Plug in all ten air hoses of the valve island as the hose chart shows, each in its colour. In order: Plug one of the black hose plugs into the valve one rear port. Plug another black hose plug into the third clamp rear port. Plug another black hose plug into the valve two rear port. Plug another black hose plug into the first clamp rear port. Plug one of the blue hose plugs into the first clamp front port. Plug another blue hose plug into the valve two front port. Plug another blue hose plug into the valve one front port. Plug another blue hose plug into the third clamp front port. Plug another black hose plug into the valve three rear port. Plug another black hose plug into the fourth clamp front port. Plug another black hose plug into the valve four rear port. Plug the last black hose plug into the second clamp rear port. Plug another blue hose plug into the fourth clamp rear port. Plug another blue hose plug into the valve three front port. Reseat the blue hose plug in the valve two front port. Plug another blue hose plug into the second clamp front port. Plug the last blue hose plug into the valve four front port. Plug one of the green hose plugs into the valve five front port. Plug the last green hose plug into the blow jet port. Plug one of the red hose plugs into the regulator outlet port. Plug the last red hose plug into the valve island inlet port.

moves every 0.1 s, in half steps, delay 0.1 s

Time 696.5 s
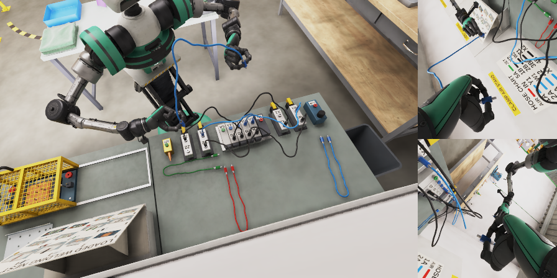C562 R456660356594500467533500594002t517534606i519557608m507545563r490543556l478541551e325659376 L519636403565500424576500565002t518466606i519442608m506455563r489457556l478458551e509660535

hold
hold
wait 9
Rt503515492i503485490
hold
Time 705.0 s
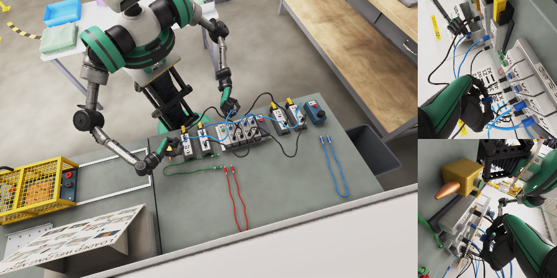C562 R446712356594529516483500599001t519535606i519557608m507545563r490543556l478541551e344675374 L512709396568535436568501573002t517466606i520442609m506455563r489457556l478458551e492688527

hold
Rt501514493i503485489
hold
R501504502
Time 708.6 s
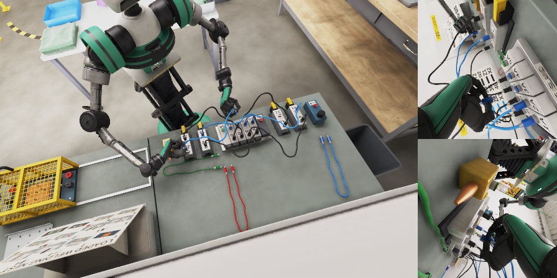C562 R448719357596524516483500599001t519534606i519557608m507545563r490543556l478541551e348679376 L512709396568535436568501573003t517466607i518443608m506455563r489457556l478458551e492688527

hold
hold
hold
hold
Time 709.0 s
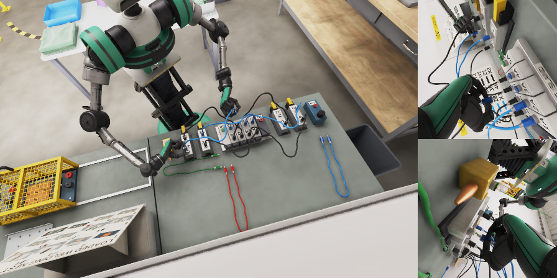C562 R448719357596524516483500599001t519534606i519557608m507545563r490543556l478541551e348679376 L512709396568535436568501573003t517466607i518443608m506455563r489457556l478458551e492688527

hold
hold
hold
hold
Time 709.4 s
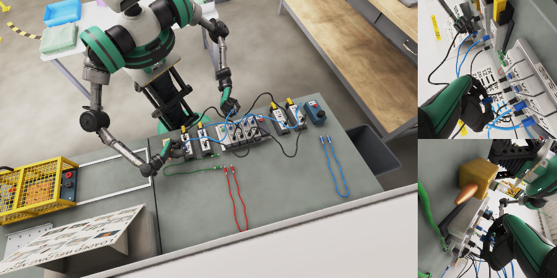C562 R448719357596524516483500599001t519534606i519557608m507545563r490543556l478541551e348679376 L512709396568535436568501573003t517466607i518443608m506455563r489457556l478458551e492688527

R501502502499500498500
R502506503498500497500
R503508505
R502508503499500496500
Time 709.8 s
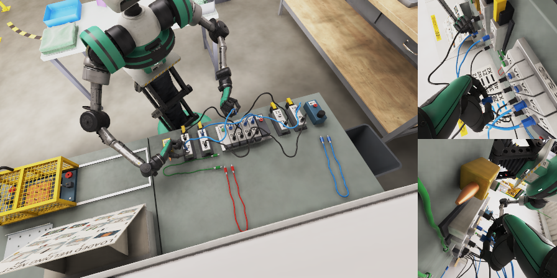C562 R448720358596523516483501599001t519534606i519557608m507545563r490543556l478541551e348680376 L512709396568535436568501573003t517466607i518443608m506455563r489457556l478458551e492688527

hold
R500502500
hold
hold
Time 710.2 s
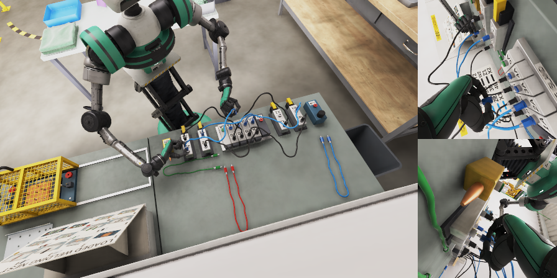C562 R449721358596522516483501599001t519534606i519557608m507545563r490543556l478541551e349680377 L512709396568535436568501573003t517466607i518443608m506455563r489457556l478458551e492688527

hold
hold
Lt502491495i502507497
hold
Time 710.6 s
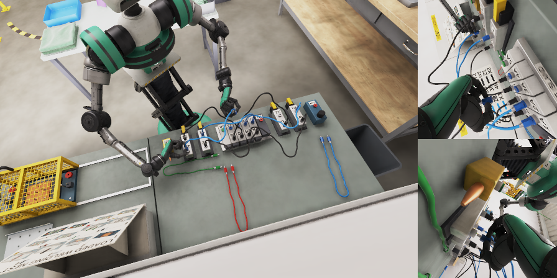C562 R449721358596522516483501599001t519534606i519557608m507545563r490543556l478541551e349680377 L512709396568535436568501573003t517466607i518443608m506455563r489457556l478458551e492688527

hold
hold
hold
hold
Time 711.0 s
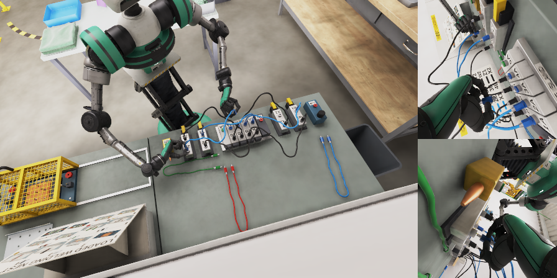C562 R449721358596522516483501599001t519534606i519557608m507545563r490543556l478541551e349680377 L512709396568535436568501573002t518466606i520442609m506455563r489457556l478458551e492688527

hold
hold
hold
hold
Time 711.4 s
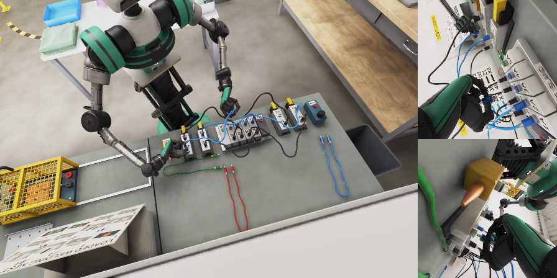C562 R449721358596522516483501599001t519534606i519557608m507545563r490543556l478541551e349680377 L512709396568535436568501573002t518466606i520442609m506455563r489457556l478458551e492688527

hold
hold
hold
hold
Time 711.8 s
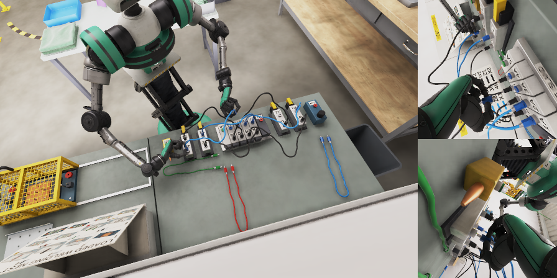C562 R449721358596522516483501599001t519534606i519557608m507545563r490543556l478541551e349680377 L512709396568535436568501573002t518465606i520442609m506455563r489457556l478458551e492688527

Rt500514493i503484488
hold
hold
Lt501493497i500509495
